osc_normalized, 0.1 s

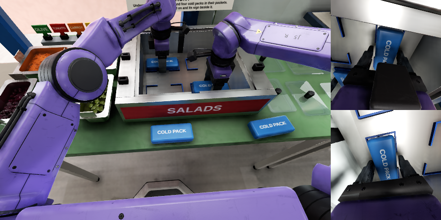R 478 -198 802, 0 0 -100, 100 0 0, 68. L 619 -27 804, 0 0 -100, 100 0 0, 68. Base. Head -4 58. Camera 119 -5 1238, 53 -4 -85, -7 -100 0

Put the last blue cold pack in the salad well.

[0.000, 0.000, 0.062, 0.000, 0.000, 0.000, -0.46, -0.009, 0.000, 0.068, 0.000, 0.000, 0.000, -0.46, 0.000, 0.000, 0.000, 0.000, 0.000]
